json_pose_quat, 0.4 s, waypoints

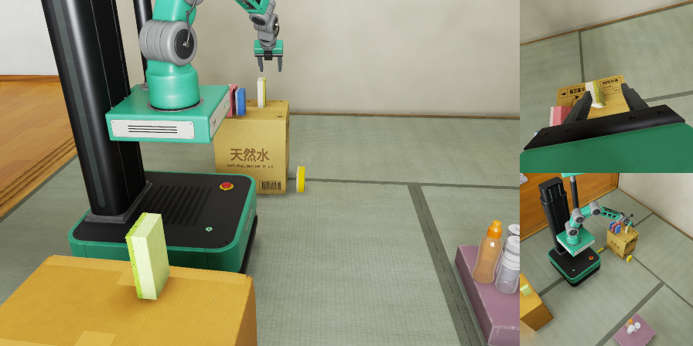R 261 650 538, -1 61 -79, 100 2 0, 65. Camera 472 -1168 995, -13 88 -46, 99 13 -3
{"arm": {"position": [0.261, 0.650, 0.538], "rotation": [0.230, -0.661, -0.678, -0.225], "gripper": 0.065}}

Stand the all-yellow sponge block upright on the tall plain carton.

{"arm": {"position": [0.321, 0.594, 0.502], "rotation": [0.317, -0.623, -0.647, -0.305], "gripper": 0.073}}
